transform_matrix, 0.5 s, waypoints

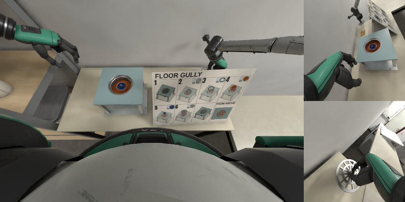R 539 -381 70, 0 0 -100, 16 -99 0, 1, tips 15 35 124, 16 58 125, 7 45 62, -10 43 55, -22 42 51. L 401 341 273, 0 0 -100, -50 87 0, 47, tips 15 -16 125, 24 -78 125, 6 -78 125, -10 -40 66, -21 -39 60. Base. Head 0 62. Camera 82 0 572, 43 0 -90, 0 -100 0
right matrix: 0.986 0.165 -0.002 0.539 0.165 -0.986 0.001 -0.381 -0.002 -0.001 -1.000 0.070; gripper: 0.001; thumb: 0.015 0.035 0.124; index: 0.016 0.058 0.125; middle: 0.007 0.045 0.062; ring: -0.010 0.043 0.055; little: -0.022 0.042 0.051
left matrix: -0.866 -0.499 0.002 0.401 -0.499 0.866 0.000 0.341 -0.002 -0.001 -1.000 0.273; gripper: 0.047; thumb: 0.015 -0.016 0.125; index: 0.024 -0.078 0.125; middle: 0.006 -0.078 0.125; ring: -0.010 -0.040 0.066; little: -0.021 -0.039 0.060
base: 0.000 0.000 0.000
head: 0.000 1.080

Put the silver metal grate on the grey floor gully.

right matrix: 0.964 0.265 0.003 0.542 0.265 -0.964 0.001 -0.362 0.003 0.000 -1.000 0.167; thumb: 0.019 0.062 0.112; index: 0.021 0.031 0.112; middle: 0.007 0.044 0.063; ring: -0.010 0.043 0.056
left matrix: -0.866 -0.499 0.002 0.401 -0.499 0.866 0.000 0.341 -0.002 -0.001 -1.000 0.274; thumb: 0.015 -0.015 0.125; little: -0.022 -0.039 0.059
head: 0.001 1.079
